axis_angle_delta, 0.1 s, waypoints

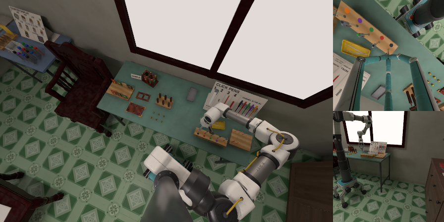R 417 0 924, 0 0 -100, -42 91 0, 1, tips 0 -8 199, 6 3 199, -6 3 199. Base. Head 39 69. Camera 19 30 2039, 28 23 -93, 63 -78 0

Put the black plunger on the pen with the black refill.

position: -0.2 -0.1 -0.8; rotation: 0.01 0.01 1.00 19.0; gripper: 0.0; thumb: 0.0 0.9 -0.3; index: -1.0 -0.8 -0.4; middle: 1.0 -0.7 -0.4
base: 0.0 0.1 0.0
